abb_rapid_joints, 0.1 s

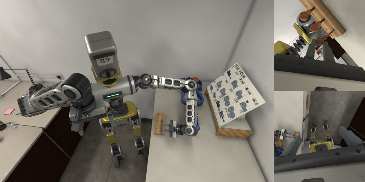R joints 130 19 -87 74 -55 114 -116, 397 -73 495, 0 0 -100, 0 -100 0, 110. L joints 49 74 -83 96 131 -92 96, 224 284 78, -64 -62 -45, 73 -33 -60, 21. Torso joints 485. Base. Camera 732 42 931, -74 13 -66, 25 96 -9
T_ROB_R: MoveAbsJ [130.1,18.6,-86.7,74.0,-55.4,114.1,-115.8], vmax, fine, tool0;
T_ROB_R: g_MoveTo 110.0;
T_ROB_L: MoveAbsJ [49.0,73.8,-82.9,95.8,131.3,-92.1,95.6], vmax, fine, tool0;
T_ROB_L: g_MoveTo 20.9;
Set_torso [485.1];
Set_base [0.0,0.0,0.0];

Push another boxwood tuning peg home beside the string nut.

T_ROB_R: MoveAbsJ [130.1,18.6,-86.6,74.0,-55.4,114.1,-115.8], vmax, fine, tool0;
T_ROB_L: MoveAbsJ [52.4,78.2,-81.3,101.6,126.7,-92.7,102.2], vmax, fine, tool0;
T_ROB_L: g_MoveTo 0.0;
